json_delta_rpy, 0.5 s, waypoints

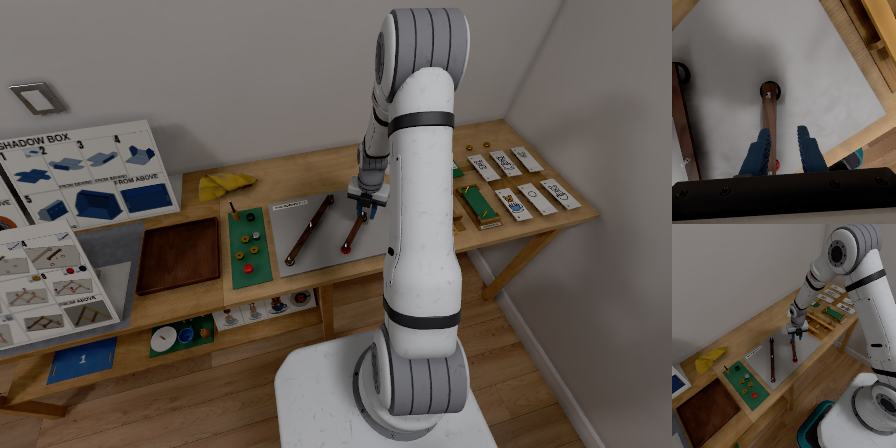R 532 -95 93, 0 0 -100, -54 -84 0, 30. Base. Head -14 53. Camera -4 132 803, 58 -14 -80, -24 -97 0

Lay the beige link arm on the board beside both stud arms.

{"arm": {"position": {"x": 43.5, "y": -168.2, "z": -12.2}, "rotation": {"roll": -0.2, "pitch": -0.1, "yaw": 33.6}}, "base": {"forward": -0.1, "left": 0.0, "turn_left": 0.0}}
